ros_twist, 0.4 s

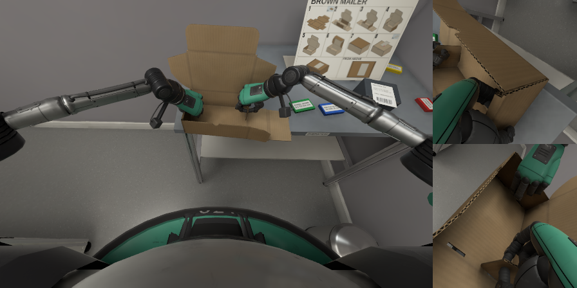R 508 -113 37, 22 -2 -97, 13 99 1, 0, tips 16 35 107, 20 49 107, 7 45 59, -10 43 56, -22 42 51. L 517 107 29, 56 24 -79, 12 92 37, 8, tips 14 -35 122, 22 -60 124, 6 -57 122, -10 -43 56, -22 -42 51. Base. Head 0 57. Camera 84 1 515, 50 0 -86, 0 -100 0

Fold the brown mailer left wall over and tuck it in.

right_twist: {linear: {x: 0.000, y: 0.000, z: 0.000}, angular: {x: 0.00, y: 0.00, z: 0.00}}
right_gripper: {position: 0.000}
right_thumb: {thumb_x: 0.000, thumb_y: 0.000, thumb_z: 0.000}
right_index: {index_x: 0.000, index_y: 0.000, index_z: 0.000}
right_middle: {middle_x: 0.000, middle_y: 0.000, middle_z: 0.000}
right_ring: {ring_x: 0.000, ring_y: 0.000, ring_z: 0.000}
right_little: {little_x: 0.000, little_y: 0.000, little_z: 0.000}
left_twist: {linear: {x: -0.003, y: 0.013, z: -0.006}, angular: {x: -0.28, y: 0.04, z: 0.01}}
left_gripper: {position: 0.000}
left_thumb: {thumb_x: -0.001, thumb_y: 0.005, thumb_z: 0.003}
left_index: {index_x: 0.000, index_y: 0.000, index_z: 0.000}
left_middle: {middle_x: -0.002, middle_y: -0.002, middle_z: 0.000}
left_ring: {ring_x: 0.000, ring_y: 0.000, ring_z: 0.000}
left_little: {little_x: 0.000, little_y: 0.000, little_z: 0.000}
cmd_vel: {linear: {x: 0.000, y: -0.001}, angular: {z: -0.003}}
head: {pan: 0.00, tilt: 0.00}
